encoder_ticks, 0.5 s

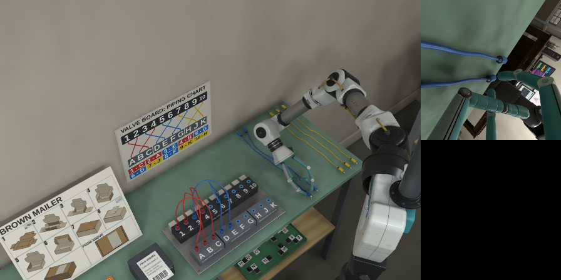R joints 71 64 -123 74 -47 91 24, 240 -336 14, -73 48 -48, -42 25 87, 49, tips 0 54 154, 17 10 200, -17 10 199. Torso joints 402. Base. Camera 201 843 1565, 23 -63 -74, -94 -33 -2
2854,2776,651,2889,1512,3083,2323,49,0,54,154,17,10,200,-17,10,199,402,0,0,2048

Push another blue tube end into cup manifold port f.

2833,2778,656,2880,1518,3069,2331,49,0,54,154,18,11,200,-17,10,199,402,0,0,2048
